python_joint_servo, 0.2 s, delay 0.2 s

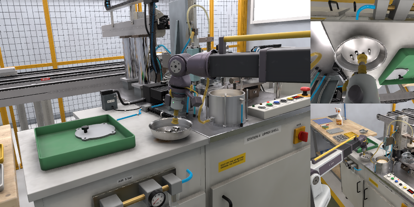R joints 21 89 108 116 0 -79 9, 739 -258 54, 16 -5 -99, 50 87 3, 40. Torso joints 630. Camera 577 538 338, 26 -93 -26, -96 -26 -6
arm.servo_j([0.359, 1.549, 0.108, 0.116, 0.005, -1.382, 0.165])
arm.gripper.move(0.040)
torso.move(0.630)

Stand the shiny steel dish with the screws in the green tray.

arm.servo_j([0.358, 1.508, 0.126, 0.133, -0.001, -1.506, 0.166])
arm.gripper.move(0.000)
